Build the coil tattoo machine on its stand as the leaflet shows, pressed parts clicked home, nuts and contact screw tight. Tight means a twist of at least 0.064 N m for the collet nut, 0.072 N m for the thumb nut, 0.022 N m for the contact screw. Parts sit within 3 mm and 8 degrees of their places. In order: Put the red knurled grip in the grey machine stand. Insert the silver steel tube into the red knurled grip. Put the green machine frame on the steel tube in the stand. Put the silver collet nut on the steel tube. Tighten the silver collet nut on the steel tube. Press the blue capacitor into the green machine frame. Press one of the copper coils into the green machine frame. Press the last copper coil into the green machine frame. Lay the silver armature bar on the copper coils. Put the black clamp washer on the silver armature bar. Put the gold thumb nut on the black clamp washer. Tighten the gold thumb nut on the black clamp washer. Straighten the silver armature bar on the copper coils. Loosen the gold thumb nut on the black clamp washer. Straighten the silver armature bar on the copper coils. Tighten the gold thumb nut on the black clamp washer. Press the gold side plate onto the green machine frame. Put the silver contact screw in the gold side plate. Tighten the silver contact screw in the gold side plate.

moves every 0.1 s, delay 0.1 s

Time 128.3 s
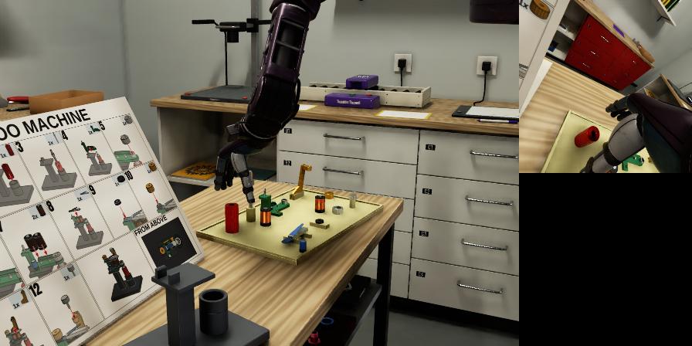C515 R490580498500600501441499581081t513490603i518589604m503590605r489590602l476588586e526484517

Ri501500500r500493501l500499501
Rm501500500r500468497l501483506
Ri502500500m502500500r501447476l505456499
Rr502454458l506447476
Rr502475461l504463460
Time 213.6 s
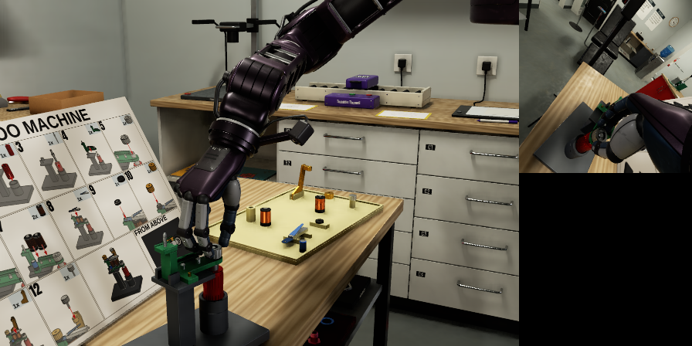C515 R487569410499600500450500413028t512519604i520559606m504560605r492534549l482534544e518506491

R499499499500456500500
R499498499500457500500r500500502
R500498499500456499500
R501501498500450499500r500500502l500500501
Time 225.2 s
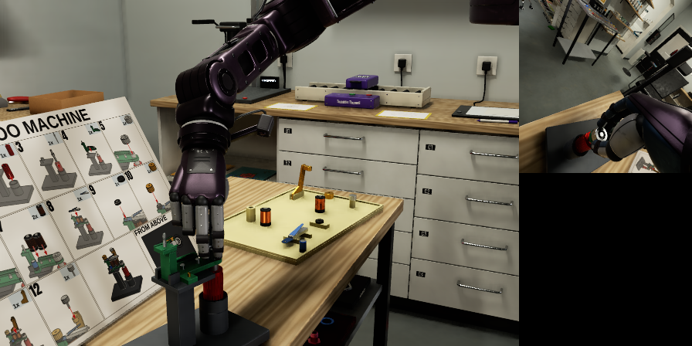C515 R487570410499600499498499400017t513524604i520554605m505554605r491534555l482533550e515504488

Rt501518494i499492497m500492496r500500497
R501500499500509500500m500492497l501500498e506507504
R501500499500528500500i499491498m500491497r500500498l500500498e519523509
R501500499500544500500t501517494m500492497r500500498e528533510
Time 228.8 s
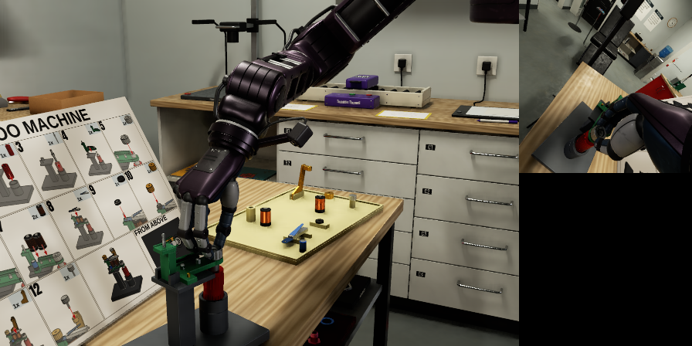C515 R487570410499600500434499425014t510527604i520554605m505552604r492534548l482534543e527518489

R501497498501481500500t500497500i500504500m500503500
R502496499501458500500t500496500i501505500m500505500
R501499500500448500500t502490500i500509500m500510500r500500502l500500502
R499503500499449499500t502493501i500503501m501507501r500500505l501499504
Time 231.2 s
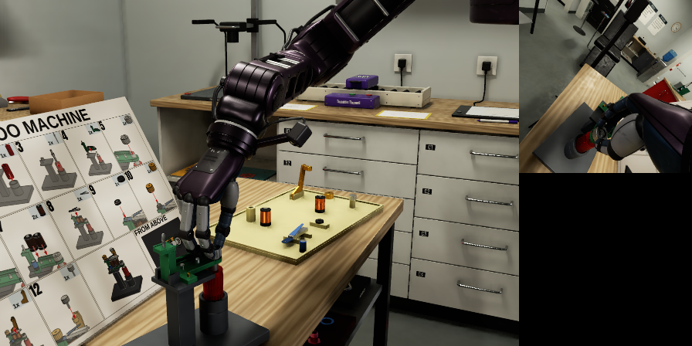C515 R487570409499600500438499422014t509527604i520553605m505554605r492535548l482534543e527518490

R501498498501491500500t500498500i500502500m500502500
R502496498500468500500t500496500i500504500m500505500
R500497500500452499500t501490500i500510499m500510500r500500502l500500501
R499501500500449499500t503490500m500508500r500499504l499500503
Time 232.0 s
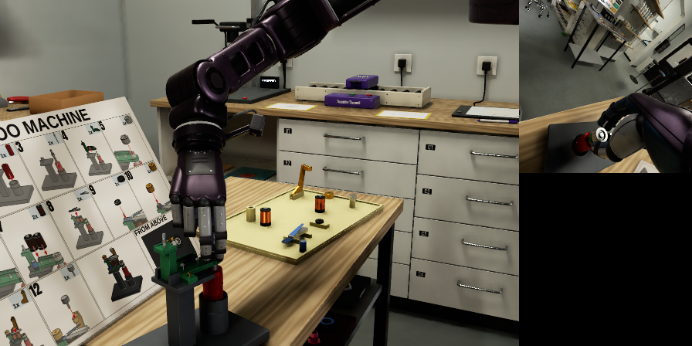C515 R487570410499600500511500401020t512523604i520556605m505554605r492534555l482532550e516506486

Rt500503500i500499500m500501500
Rt501510498i500496499m500498499r500500498l500500498
R500500498500504500500m500497498l501500498
R500500498500521500500t501506498r500500497
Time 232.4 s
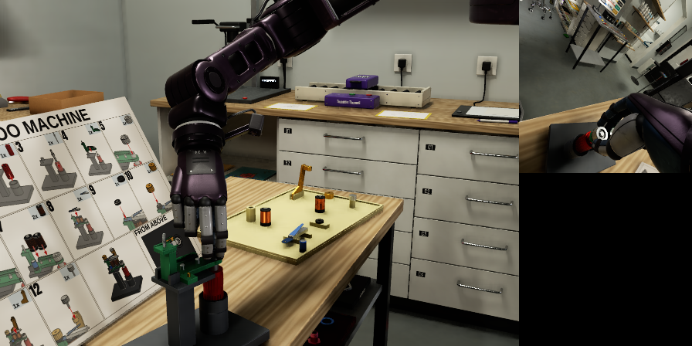C515 R487570410500600500509500400016t513526604i520553605m505554605r492534554l482533549e516506486

R501500499500539500500t501508497i499496499m500496498l501500498e515513516
R502499499500547500500t501511496i499495498r500500498e523524514
R501499499500547501500t503513496i499494498m500495498r500500498l500500498
R500499499499533501500t504514496i499493498m500494498r500500498l500500498
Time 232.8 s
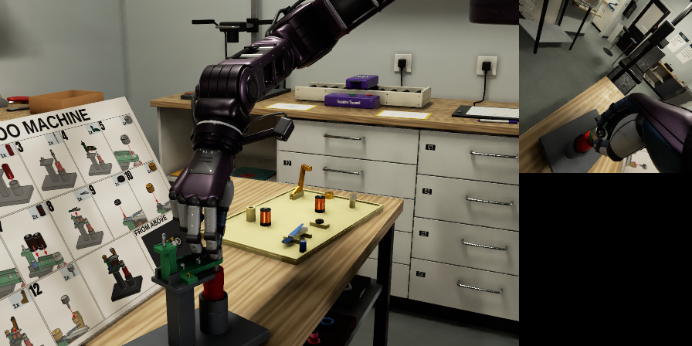C515 R487570410500600500453500412014t510526603i520553605m505554604r492534551l483533547e523513490

R500499498499515501500t505515495i498493497m500493497r500500498
Ri498493498r500500498l500500498
Rt507516495i498491498m499491497r500500498
Rl500501498
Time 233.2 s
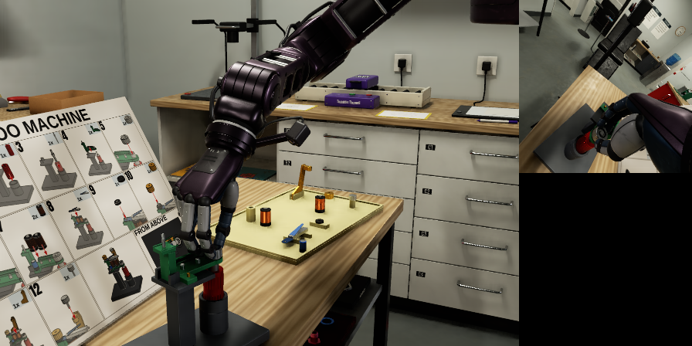C515 R487570409499600499442499419014t510527603i520553605m505553604r492533549l482533545e525516490

Rt504509498i499495499m500495499l500501500
Rt500501500i500500499m501500500r500500501l500500501
Rt500498500i500503499m501503500
Rt500497500i500504500m500505500
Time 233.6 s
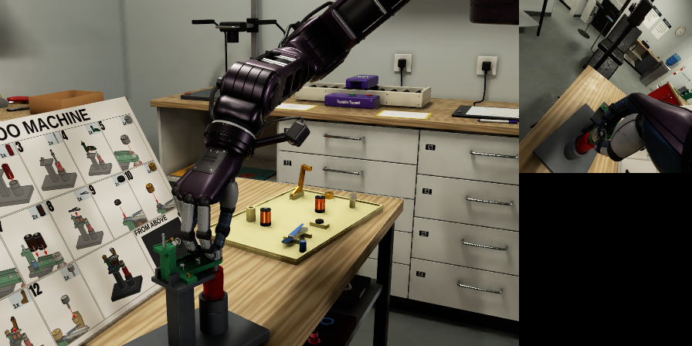C515 R487570409499600499442499419016t509525604i521554605m505554605r492533549l482533545e525516490

Ri500503500
Rm500502500
hold
hold
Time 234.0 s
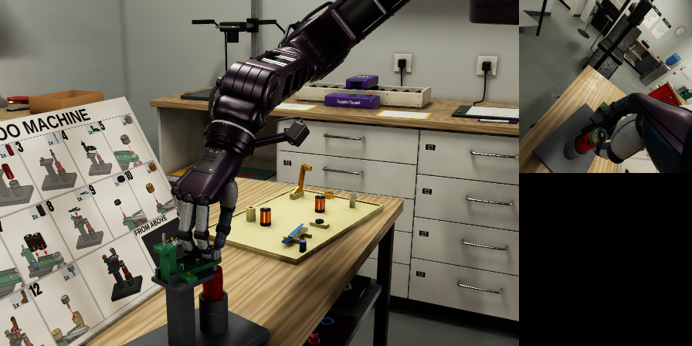C515 R487570409499600499442499419022t509523604i521556605m505557605r492533550l482533545e525516490

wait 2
R501489499
R501480499
R502481502t501499500r500500501l500500501
R504490506501499500500t502498500i499501500m500501500r500500502l500500502
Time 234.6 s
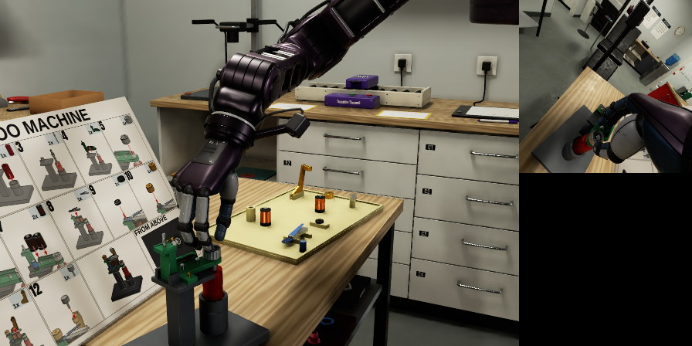C515 R487565409499600499442499419022t509523604i521556605m505557605r492533550l482533545e524514492

R510499517501495500500t503498500i499502500l500500503
R515505528500489500500t502498501r499500504l500500503
R520509537500484500500i500502501m500501501
R522512541500481500500
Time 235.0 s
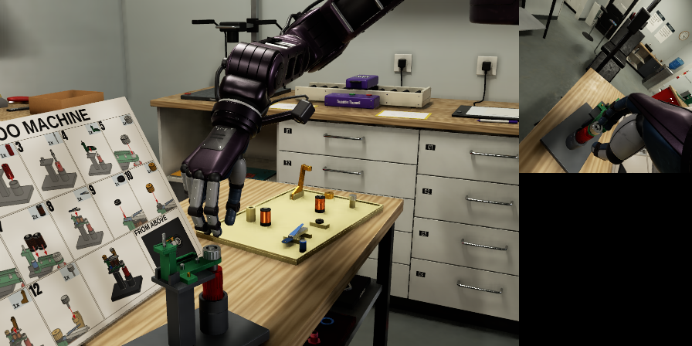C515 R491565418499600500450499413025t512520604i520558605m505558605r492533553l482533548e528511502

R524514542500480500500l500500501
R524515541500480499500t501500500r500500501
R523514541500480499500
R521514541500480499500
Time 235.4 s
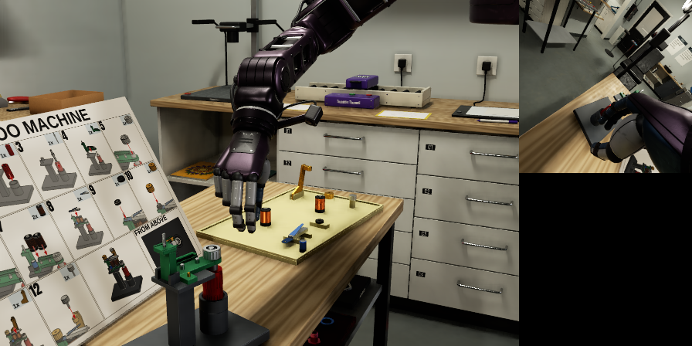C515 R501570435499600499476499403027t512520605i520559606m505559606r491533555l482533550e534503515

R521515543500479500500
R522516543501479500500
R523516543501479500500
R522516542500480499500
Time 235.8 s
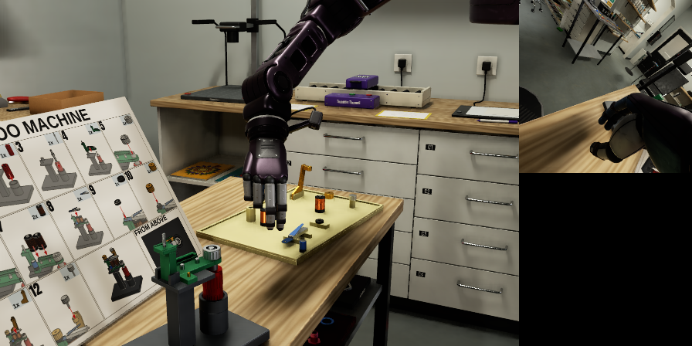C515 R510577453499600500505500400027t513520605i520559606m505559606r491533555l482533550e541499523

R520518541500480499500
R519519539500481500500
R516518531500485500500
R512515522500491500500
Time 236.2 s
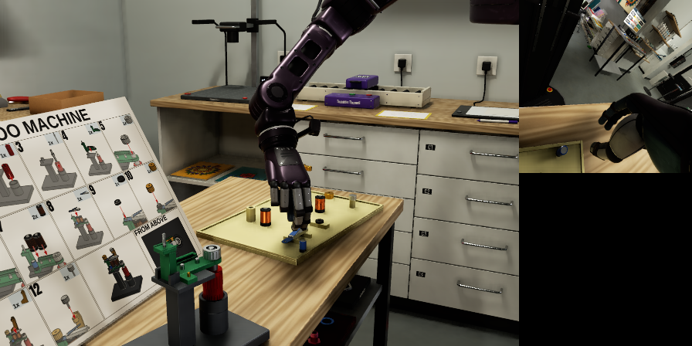C515 R518584470500600499531499405027t513520605i520559606m505559606r491533555l482533550e547499526

R506509511501496500500
hold
hold
hold
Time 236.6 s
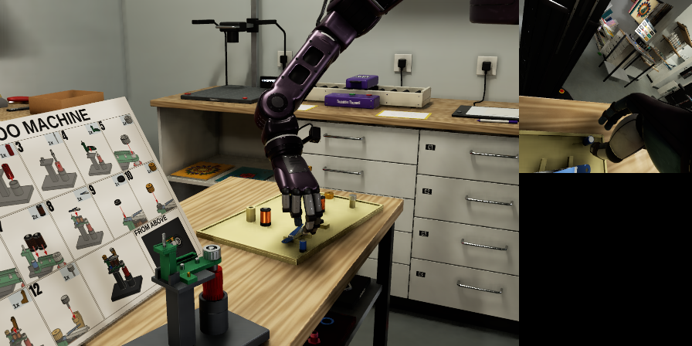C515 R521587475500600499536499407027t513520605i520559606m505559606r491533555l482533550e547499526

R501500499
hold
Rt500496501i500504501m500497498
Rt500487501i498514501m499486488
Rt500477500i495523500m499480474
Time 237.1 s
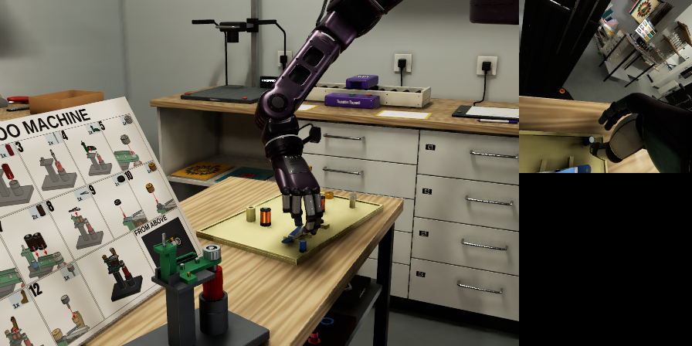C515 R521587475500600499536499407031t513516606i520564607m505554602r491533555l482533550e547499526

Rt500474498i494524498m500482463
Rt500481497i495517497m501490472
hold
Rt500496499m500499495
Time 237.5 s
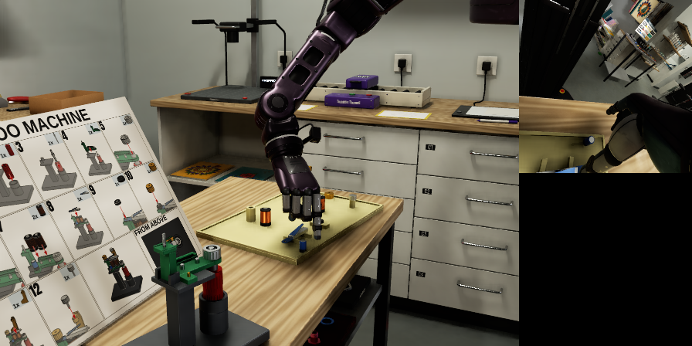C515 R521587475500600499536499407058t513491604i514588604m505536566r491533555l482533550e547499526

Rm500501496
Rt500505501i499495501m500501497
R500502499t500516501i499484501
R500506500i499484501
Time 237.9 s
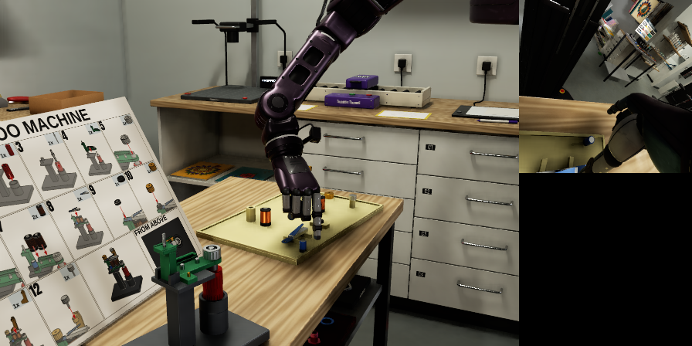C515 R521588475500600499536499407052t513495604i513583605m505537563r491533555l482533550e547500526

R500508500t500512500i500487500
R500509500t500512500i500488500
R500510499t500514500i500487500e497504496
R500512500t500506500i500494500e496505495
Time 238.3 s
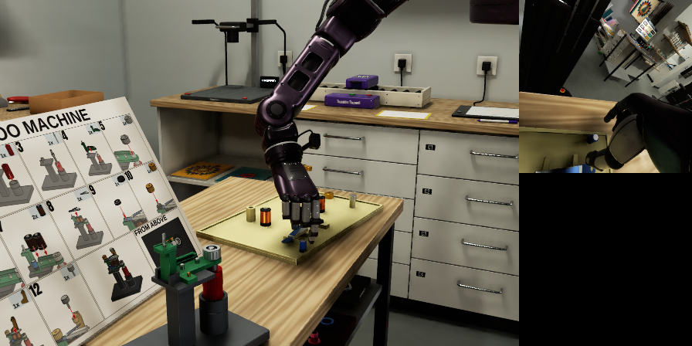C515 R521591475500600499536499407026t513512605i512565605m505537563r491533555l482533550e547502524

R500511499t500505500i501496500m500500499r500501499
R501509499i500496500m500499500r500501501
Rt500503500m500499500
R500501499t500504500m500500501r500500501
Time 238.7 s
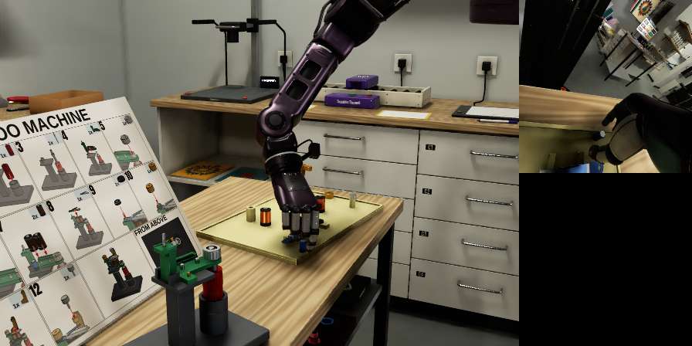C515 R521595475500600499536499407019t513517605i513560605m505536562r491534555l482533550e546504523

R500500499t500504499i500496499m500501500
Rt500502500i500498500
Rt500504500i500496500
hold
Rt500504500i500496500
Rt500504500i501495500
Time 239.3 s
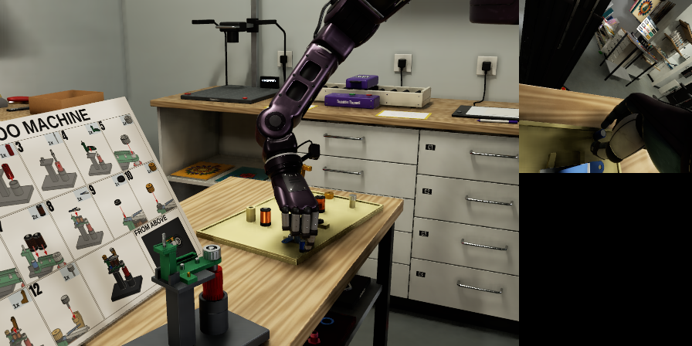C515 R521595475500600499536499407011t513522604i513555605m505537562r491534556l482533550e546504523

Rt500504500
Rt500504500i501495500
Rt500504500i500495500
Rt500504500
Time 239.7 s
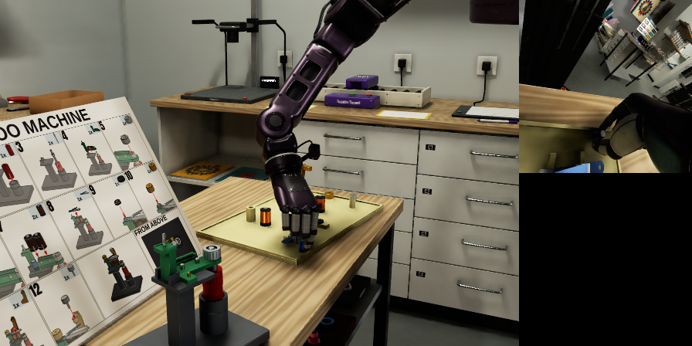C515 R521595475500600499536499407004t513527604i514550605m505537562r491534556l482533550e546504523

Rt500501500i500499500
R501498499t500505498i501495498m500500499r500500499l501500499
R501495499t500506498i501494498m500500497r500500497l501500498
R501491499t500508498i501493498
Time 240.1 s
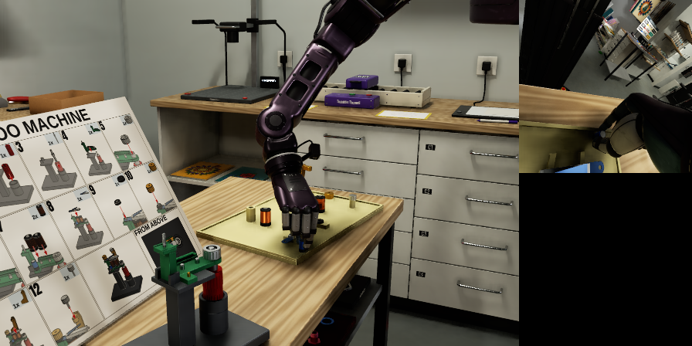C515 R521595475500600499536499407003t513527604i514549605m505537562r491534555l482533549e546503523

R501489499m500500497l500500498
R501492499m500500497r500500498l500500498
Ri501493498r500500498
Rm500500497r500500498l500501498
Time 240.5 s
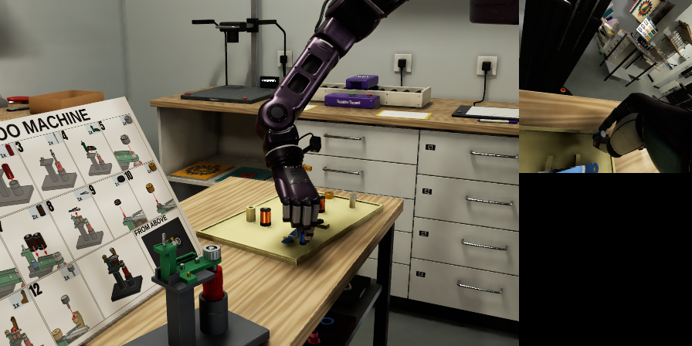C515 R521591475500600499536500407002t512528604i513549606m505537558r492534552l482533547e547501524

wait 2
Rt501506498r500501499
hold
R499499499
hold
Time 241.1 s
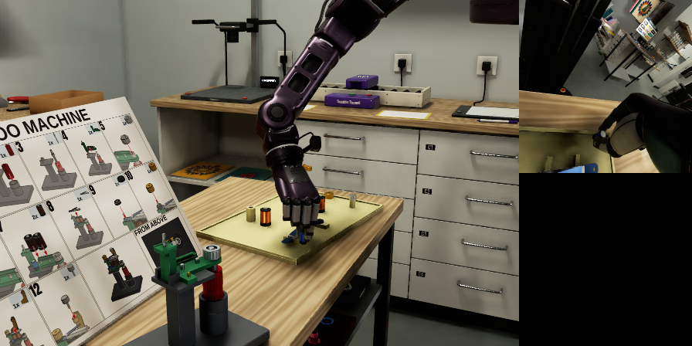C515 R521591475500600499536499407002t512528604i513548606m505537556r492535550l482534545e547501524

hold
hold
R499492495
R497485491
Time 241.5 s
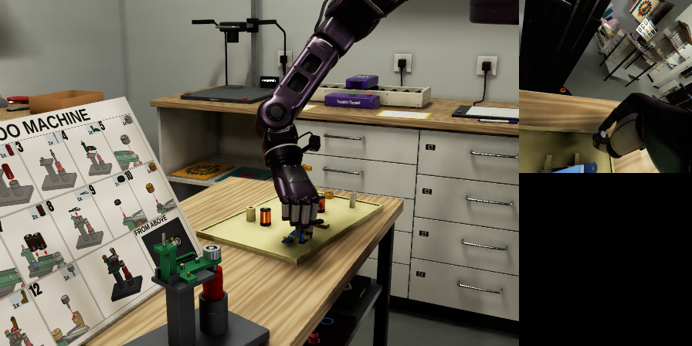C515 R521591475500600499536499407002t512528604i513548606m505537556r492535550l482534545e546501524

R495482488
R493483485
R489480477
R485475469
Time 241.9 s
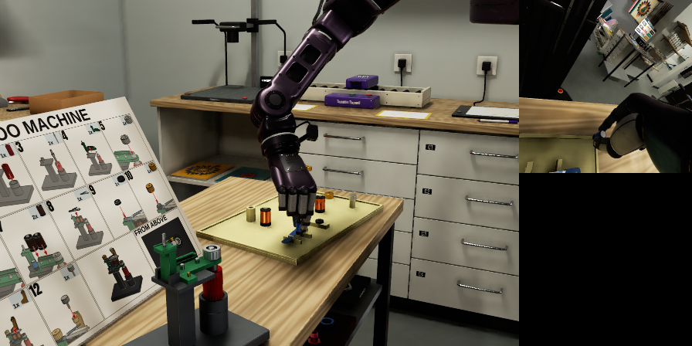C515 R518584470500600500536500407002t512528604i513548606m505537556r492535550l482534545e544499524

R482471461
R480471456e474496484
R478474454
R478477453
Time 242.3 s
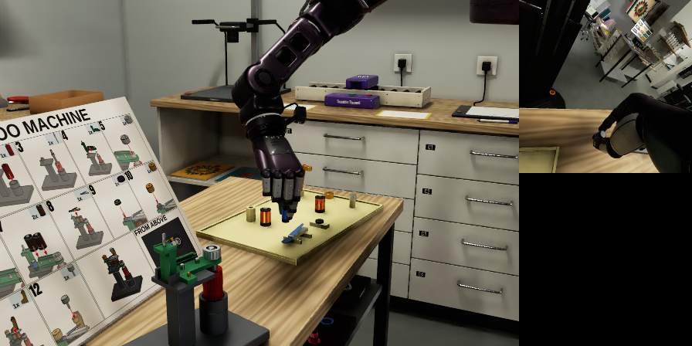C515 R510573454500600500536500407002t512528604i513548606m505537556r492535550l482534545e534498518

R479479452500500501500
R479480451
R479481451
R478483450
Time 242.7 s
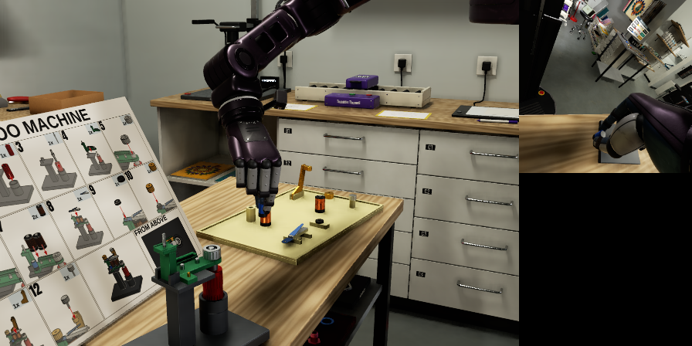C515 R501564435499600500536500407002t512528604i513548606m505537556r492535550l482534545e522499505

R477484451t502506499i501494498e473497459
R477486451t502505499i501495498m500500501
R478490450i501494498
R480494450t501507498
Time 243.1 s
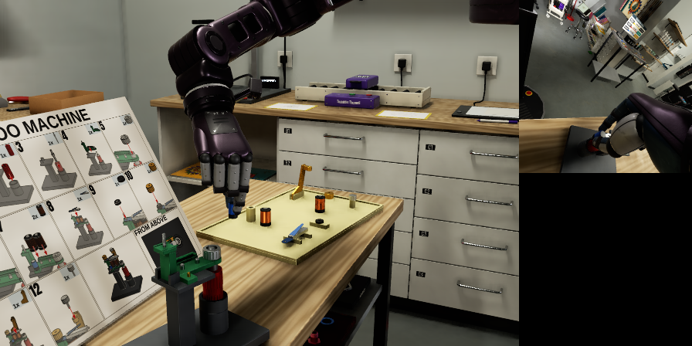C515 R491559415500600500536500407002t513528605i514548605m505537556r492535550l482534545e512498487

R483500457500500501500t500507498
R486505467m500500499
R491509479i501493498
R495510487
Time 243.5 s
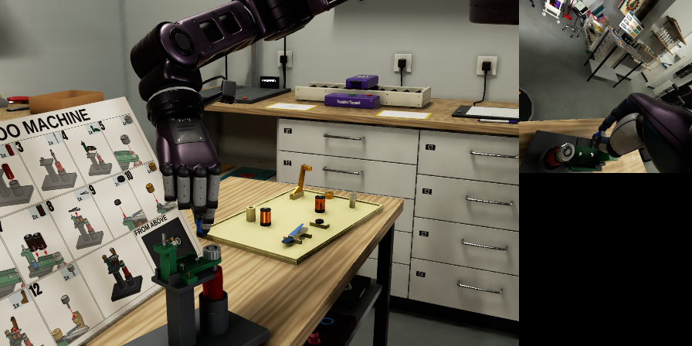C515 R484559399500600500536500407002t513528604i514548606m505537556r492535550l482534545e509500471

R497514492
R498516494t501505499i501495498
R500512495m500500501
Rl500500501
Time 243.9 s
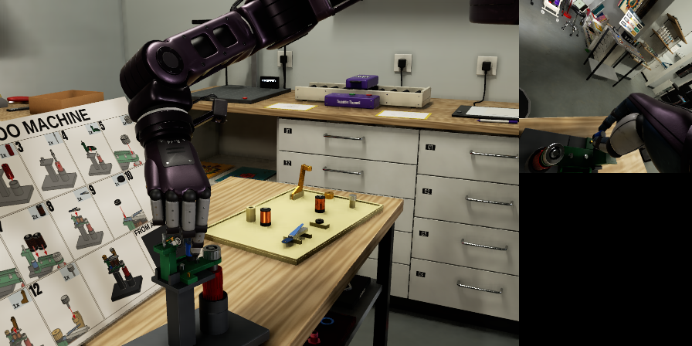C515 R482565396499600500536500407002t513528605i514548605m506537556r492535550l482534545e510503466

R501500499i500495499r500500501
hold
hold
hold
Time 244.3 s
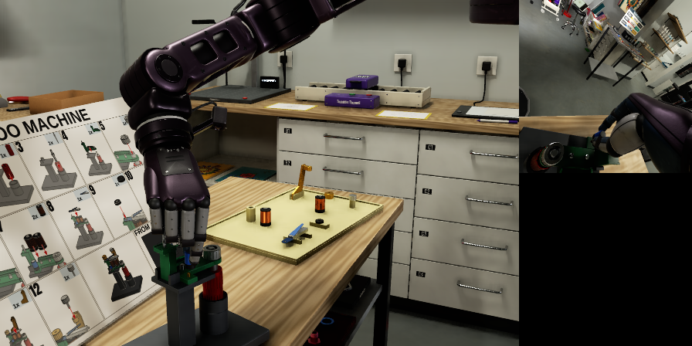C515 R482565396499600500536500407002t513528605i513548606m506537557r492535551l482534546e510503466

R500502500501500501500
R499504500
R500505500
R500505499
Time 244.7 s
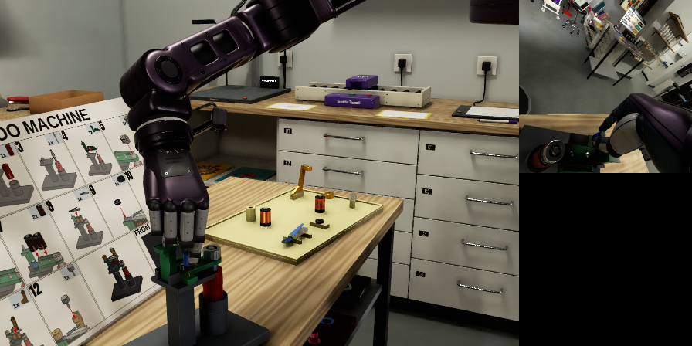C515 R482567396498600501536501407002t513528605i513548606m506537557r492535551l482534546e510503466

R501505499
R501505499
R501504499
R501504499
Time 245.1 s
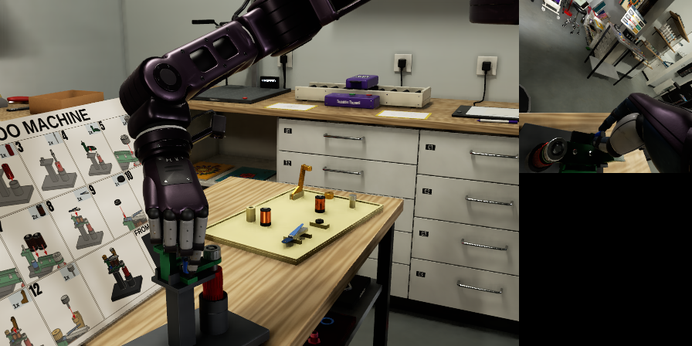C515 R482569396498600501536501407002t513528605i513548606m506537557r492535551l482534546e511504465

hold
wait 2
R501503499t500510497i502491497r500500499
Rt500515495i502487494m500500499r500501498l500500499
Rm500500498l500501498
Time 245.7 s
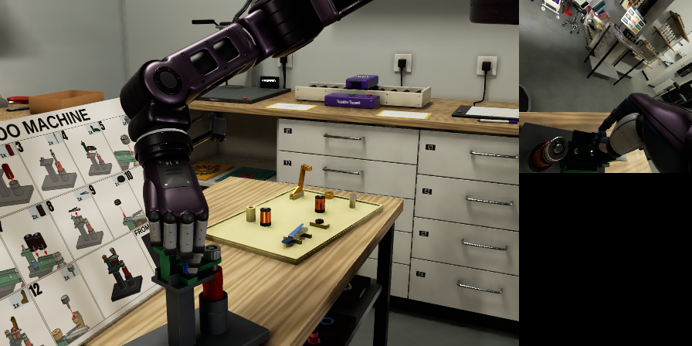C515 R482569396498600500536501407001t513528605i513547605m506537556r492535549l482534545e511505464

Rr500500498
R501500498m500500498r500501498l501501498
R501498498t500511497i502490497l500500499
R501498498t500504499i501497499m500501500r500501500l500500501
Rt500499500i500501500m500500501r500500501
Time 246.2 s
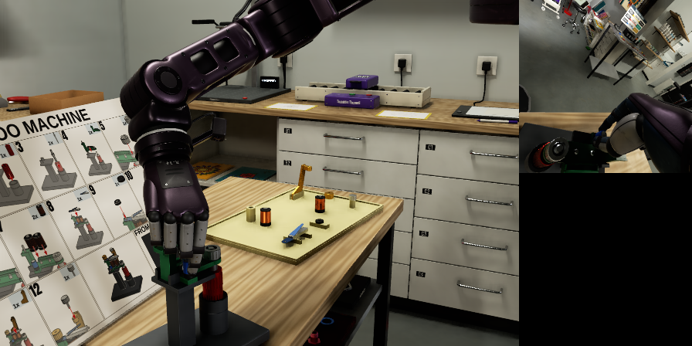C515 R482569396498600501536501407002t513528605i514548605m506537554r492536548l482535544e511504465

Rt500497500i499503500
Rt500496500i499504500r500499501
hold
Ri500503500
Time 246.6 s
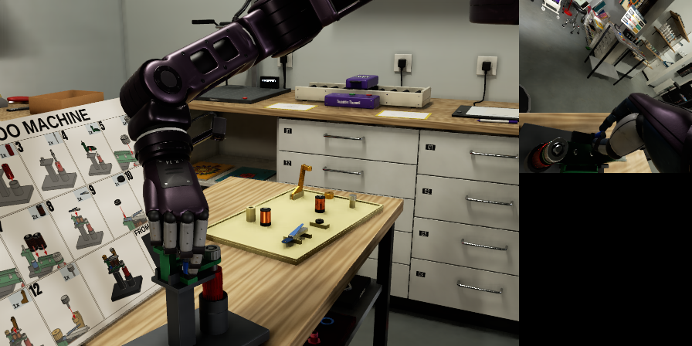C515 R482569396498600501536501407008t513524605i513551605m506537555r492535549l482535545e511504465

Ri500503500m500500502r500499502l500499502
Rr500498503
Rt499500500m500498504r500498503l500500502
Rm500499504r500499503l500500501
Ri500501500m500500504r500500503l501499503
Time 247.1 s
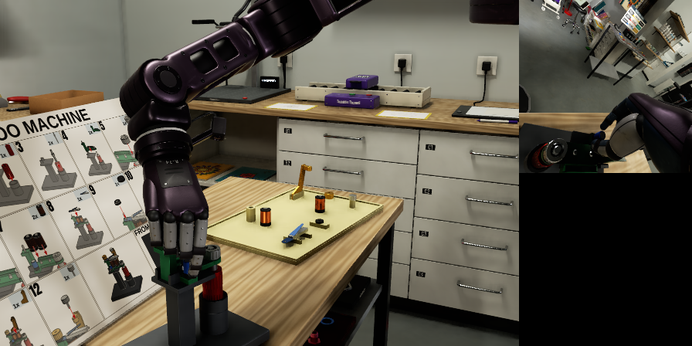C515 R482569396498600501536501407009t513523605i513554605m506536558r492533552l481534547e511504465

hold
Rm500500502
hold
Rr500500501
R501493499e496493502
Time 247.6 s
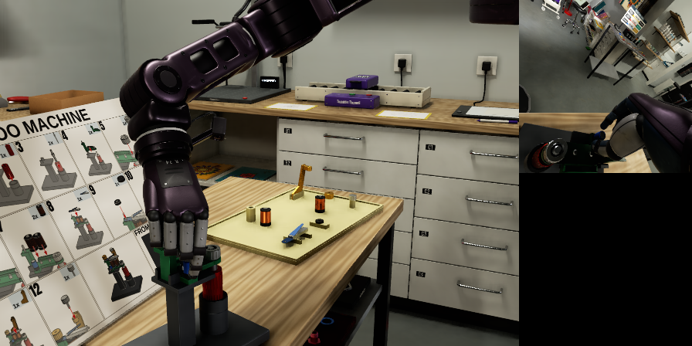C515 R482569396498600501536501407010t512523605i513555605m506536562r492533555l482533550e511504465

R500483498
R501478500
R503481502
R505486509
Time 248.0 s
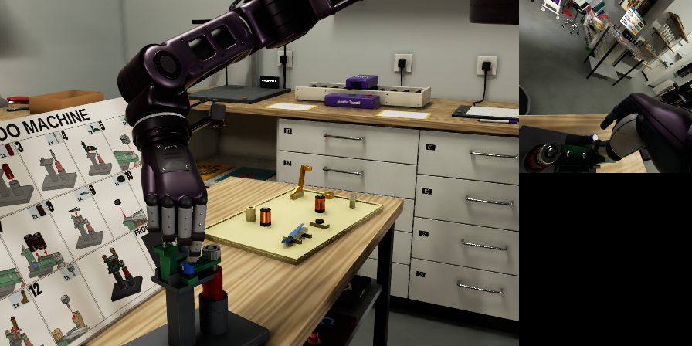C515 R482563396498600501536501407010t512523605i513555605m506536562r492533556l482533550e509500468

R506490519500501500500
R508494532500502500500
R510497543500503500500
R512500552500504499500e513496551
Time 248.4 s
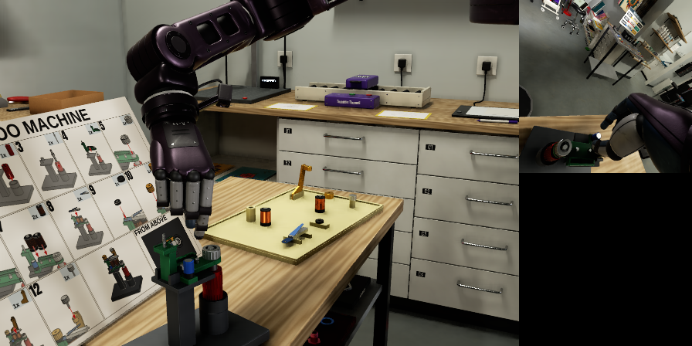C515 R484559406498600501534501406010t512523605i513555605m506536562r492533556l482533550e511499482

R512504556500504499500e517496552
R511506558500504499500e521497550
R511506556500503499500e524497546
R511506555500503499500e526496541
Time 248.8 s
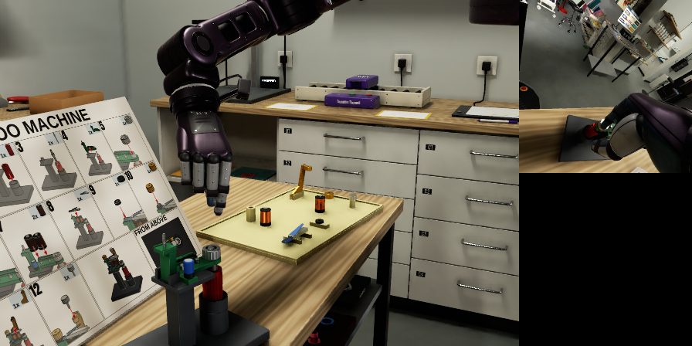C515 R488561429498600500529501404010t512523605i513555605m506536562r492533556l482533550e519497502

R513508556500504500500e529495540
R514510555500504500500
R513510555500504500500
R512510554500503499500
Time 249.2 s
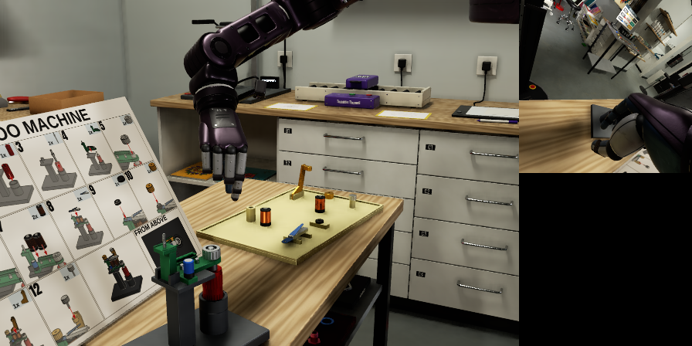C515 R494564452498600500524500403010t512523605i513555605m506536562r492533556l482533550e531495517

R511511554500503499500
R511512554500504499500
R511512555501504500500
R511513554501504500500
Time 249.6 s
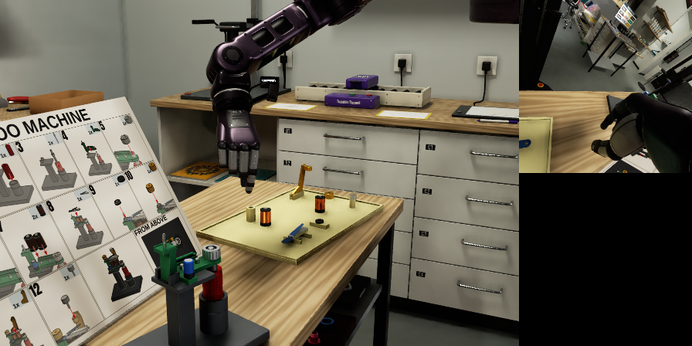C515 R498569474499600499518499402010t512523605i513555605m506536562r492533556l482533550e542493526

R511514554500504500500e517494512
R510516551500504500500
R508517545500503500500
R506516533500502500500
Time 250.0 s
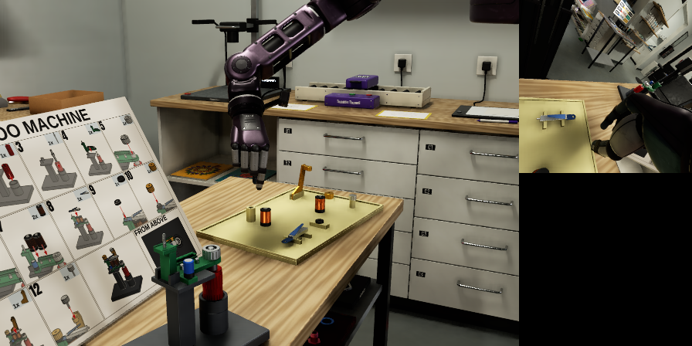C515 R502575496499600499513499401010t512523605i513555605m506536562r492533556l482533550e549492529

R504513522501502500500
R503513514
R503515511
R503514507
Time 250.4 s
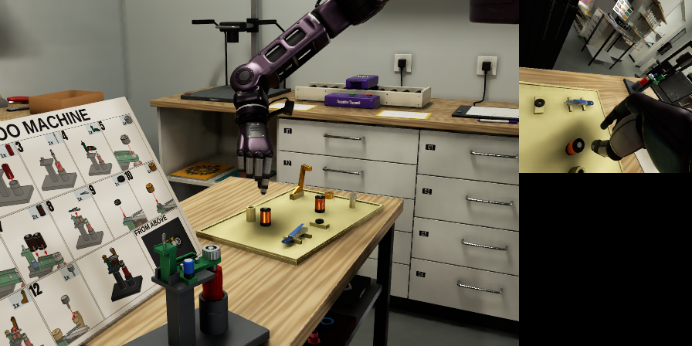C515 R504581505499600499511500401010t512523605i513555605m506536562r492533556l482533550e549495528

R502507503
hold
R501499499500500500500
hold
hold
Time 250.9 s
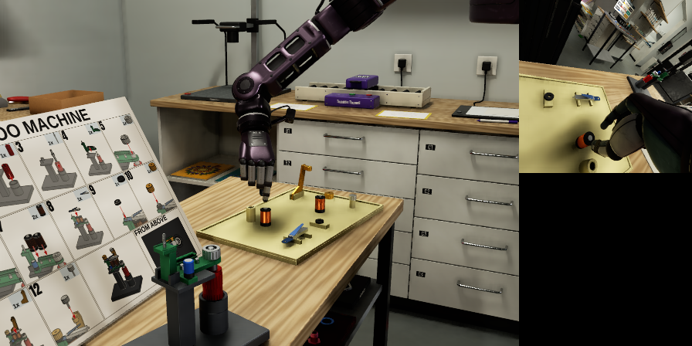C515 R505584507499600499511499401010t512523605i513555605m506536562r492533556l482533550e549497528

hold
Rt500497500i500505501m499500504
Rt500487501i501516502m499504518
Rt500475501i503526501m498523537
Rt500471498i504527498m498542538
Rt500478497i505519497m499549524
